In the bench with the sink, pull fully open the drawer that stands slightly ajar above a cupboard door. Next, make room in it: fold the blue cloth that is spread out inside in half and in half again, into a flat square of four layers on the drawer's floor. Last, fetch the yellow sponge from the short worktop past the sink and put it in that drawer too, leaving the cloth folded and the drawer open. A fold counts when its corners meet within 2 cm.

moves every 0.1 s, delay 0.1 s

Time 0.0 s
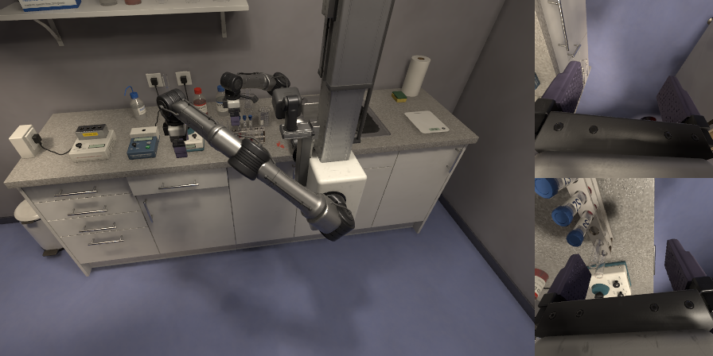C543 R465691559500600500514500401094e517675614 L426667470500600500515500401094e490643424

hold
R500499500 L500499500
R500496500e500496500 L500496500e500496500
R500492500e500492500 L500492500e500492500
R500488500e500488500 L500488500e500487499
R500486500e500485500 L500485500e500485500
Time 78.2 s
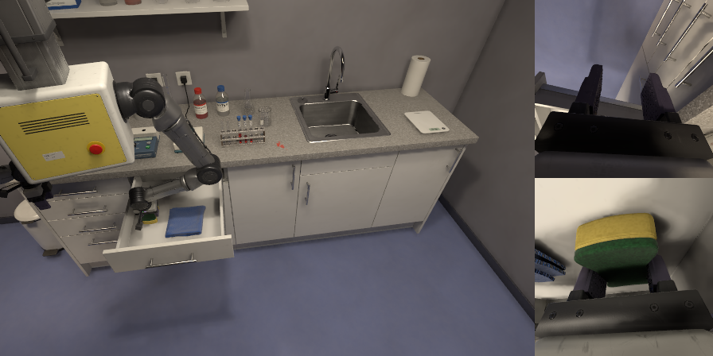C543 R366774484495594534401500485048e444703482 L276730460500600500469500595050e221664403

hold
R500500500500500500534
hold
hold
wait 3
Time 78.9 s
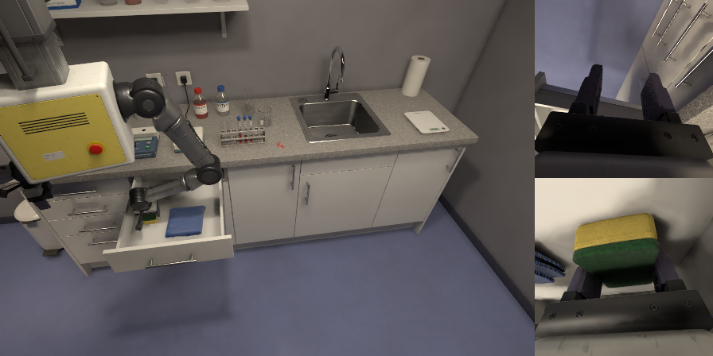C543 R366774483495594534401500485063e444703482 L276730460500600500469500595050e220664403

hold
hold
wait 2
R500496500
R500490500
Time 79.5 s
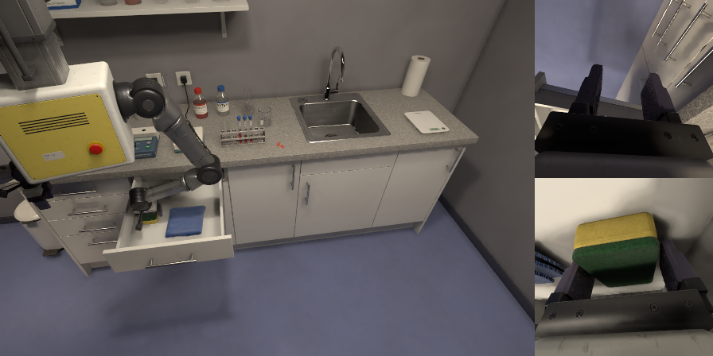C543 R366774483495594534401500485082e444703482 L276730460500600500469500595050e220664403

R500480500
R500470500
R500462500e507496504
R500458501e506496506
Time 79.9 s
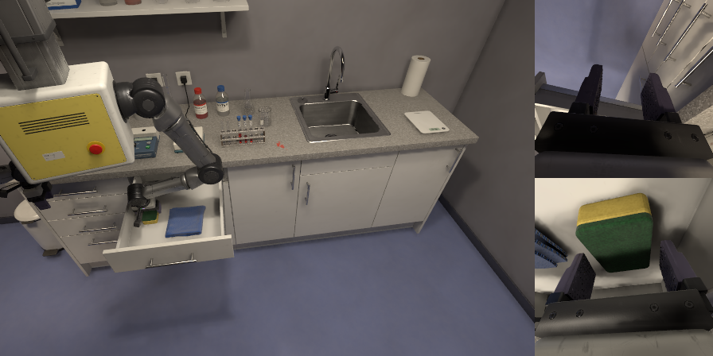C543 R366764483495594534401500485082e447701482 L276730460500600500469500595050e220664403

R500456501e505497505
R500458501e503498502
R500462500e501499501
R500468501e499500501
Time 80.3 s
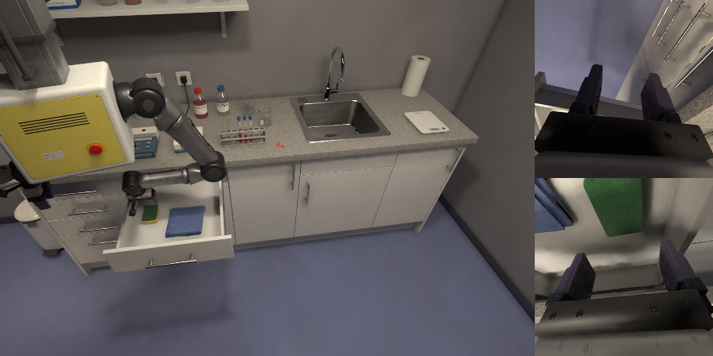C543 R366749483495594534401500485082e448700484 L276730460500600500469500595050e220664403

R500475501e498501501
R500482500e498501501
R499489500
hold
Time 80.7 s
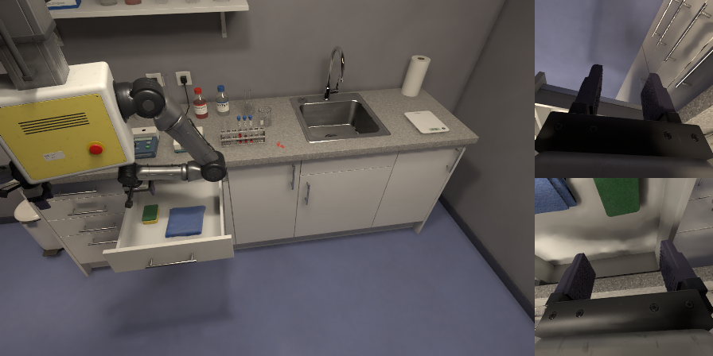C543 R366738483495594534401500485082e448700484 L276730460500600500469500595050e220664403

hold
R501500500
hold
hold
